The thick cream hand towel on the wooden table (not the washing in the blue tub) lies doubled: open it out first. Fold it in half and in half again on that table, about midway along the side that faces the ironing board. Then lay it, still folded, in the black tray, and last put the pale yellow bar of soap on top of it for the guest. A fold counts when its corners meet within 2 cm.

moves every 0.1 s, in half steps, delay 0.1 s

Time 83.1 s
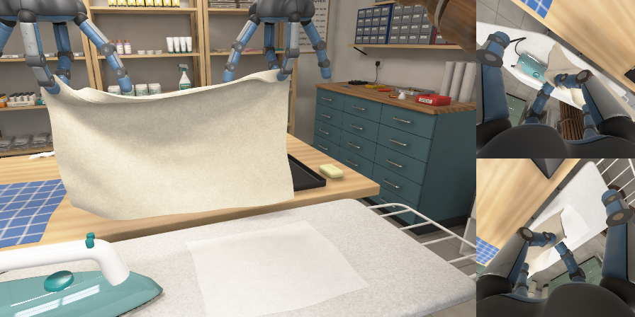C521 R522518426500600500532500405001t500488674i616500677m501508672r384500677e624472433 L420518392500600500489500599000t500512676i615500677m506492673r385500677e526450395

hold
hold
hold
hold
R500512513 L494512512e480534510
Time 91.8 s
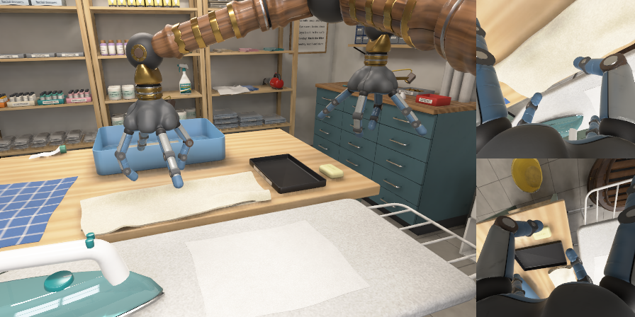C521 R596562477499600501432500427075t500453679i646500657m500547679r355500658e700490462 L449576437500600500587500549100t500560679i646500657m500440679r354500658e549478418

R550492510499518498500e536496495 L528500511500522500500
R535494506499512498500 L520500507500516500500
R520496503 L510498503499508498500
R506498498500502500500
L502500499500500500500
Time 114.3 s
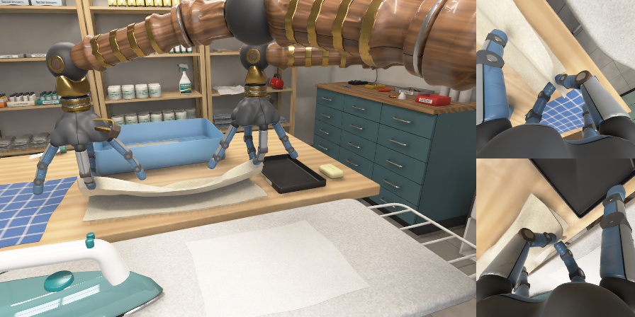C521 R511578460500600499532499405000t500489675i624500674m500509673r373500673e612505428 L409578427499600501532501405002t500511676i618500676m501489674r384500677e510487400

R512400483 L510398483
R511400482e488450481 L510400483e492462486
R510404480e487450480 L508404481499500498500e493462480
R509410473e492456483 L509408473e497464482
R515422461 L514420462m498522485e503464488
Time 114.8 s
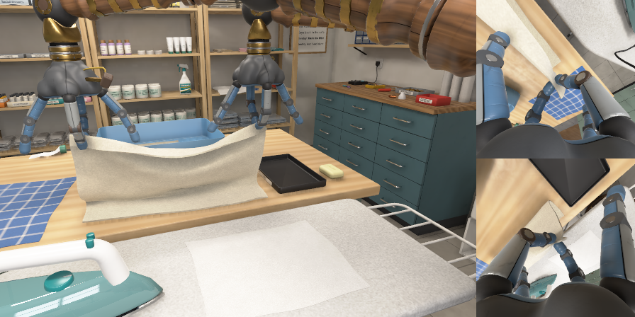C521 R512551456499600500531501405000t500488675i624500674m500508672r373500673e615490430 L410551423500600500531501405002t500510676i615500677m502489674r384500677e513473398

R523430450 L521430451e513478500
R527436439 L524436439e518498511
R525440433 L526438435t500484489e518488507
R526442432 L525440433e511466492
R524444432 L525444433e510462487
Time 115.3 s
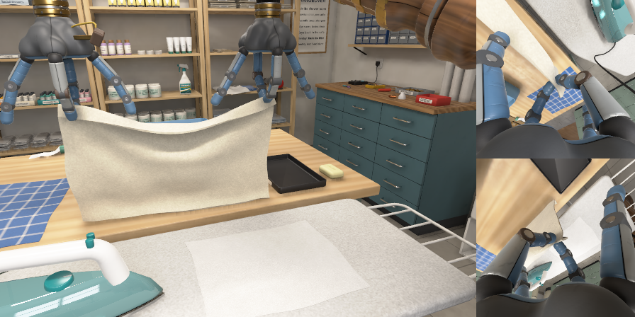C521 R517532442499600501531501405000t500488675i624500674m500507672r373500673e621479433 L415532409500600501531501405002t500510676i615500677m503489674r384500677e520463399

R522450440 L523448437e509472488
R521456449 L519454448e504478489
R515466461 L517466462e500482490
R511478474 L511476474e498484487
R508490487 L506488488e493494490
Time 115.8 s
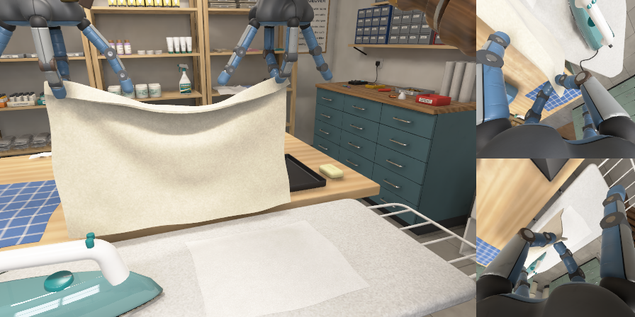C521 R522519427499600501531501405000t500488675i624500674m500507672r373500673e625472433 L420519394500600501531501405002t500510676i615500677m504489674r384500677e525452396

hold
hold
hold
hold
hold
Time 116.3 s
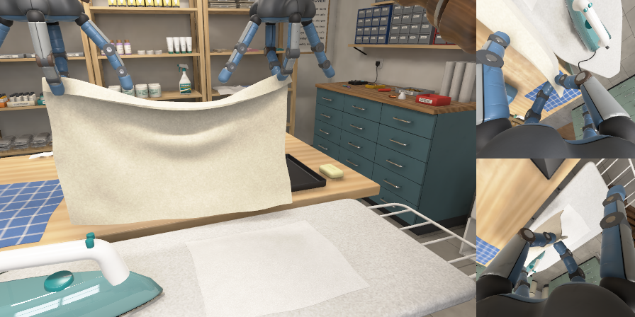C521 R523518426500600500531500405000t500488675i624500674m500507672r373500673e625472433 L420518392500600500531500405001t500510676i615500677m505489674r384500677e525450395

L506496498
hold
hold
L503498498
hold
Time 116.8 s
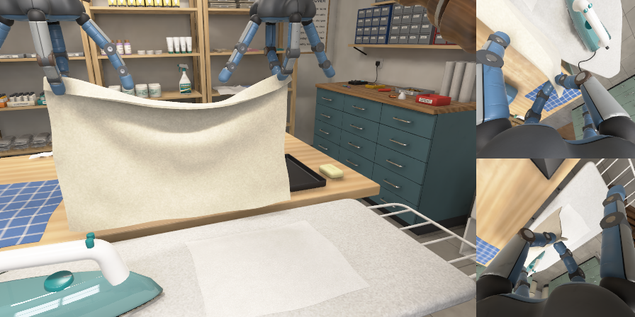C521 R523518426500600500531500405000t500488675i624500674m500507672r373500673e625472433 L420518392500600500531500405001t500510676i615500677m505489674r384500677e526450395

hold
hold
hold
R498512514 L497512512e483532510
R493528530 L489526528e476558521
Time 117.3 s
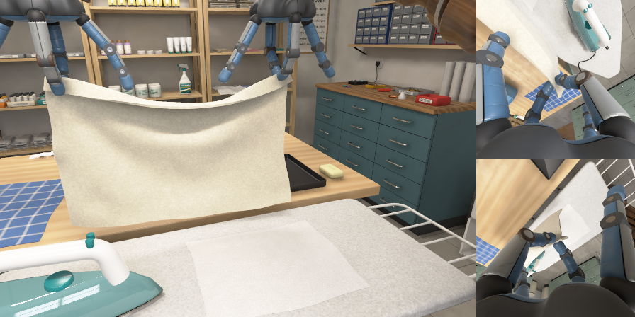C521 R523518426500600500531500405000t500488675i624500674m500507672r373500673e625472433 L420518392500600500531500405001t500510676i615500677m505489674r384500677e525450395

R487542545 L480542543e470576523
R482548556 L475548554e468574517
R481552565 L477552563e466562508
R480554570 L479554569e464554499
R482556572504500502500 L479554571e462554493
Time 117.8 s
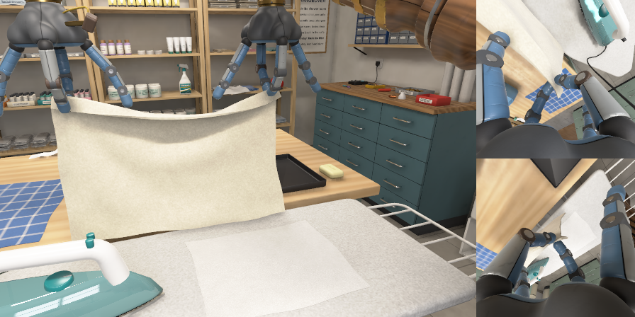C521 R518530440500600499531499405000t500488675i624500674m500507672r373500673e621478433 L414530406501600499531499405001t500510676i615500677m504489674r384500677e519466400

R479556571506500505500 L480554573505500504500e461554495
R480560570510500507500 L479558571506500505500e467552493
R482564569514500509500 L480562570508500507500e468550491
R484564568516500511500 L481562567510500507500
R482564566517500512500 L481562567512500506500
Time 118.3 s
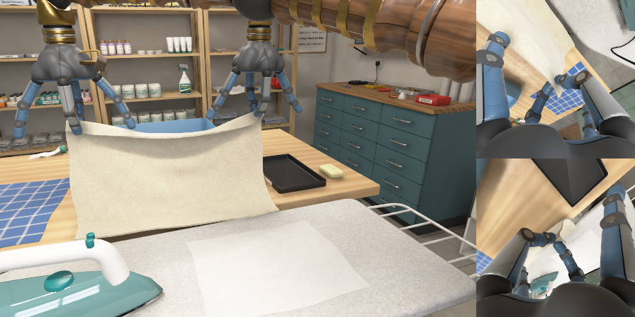C521 R511548460497600505531506405000t500488675i624500674m500507672r373500673e615488430 L408547426499600502531502405001t500510676i615500677m504489675r384500677e511479399

R481564565517500512500 L481562567510500507500
R481562565520500513500 L480560566512500509500
R481554565521500514500 L481554565518500511500
R484546562522500516500 L482546562522500513500
R486540561525500516500e498528501 L484538562524500515500e488530497
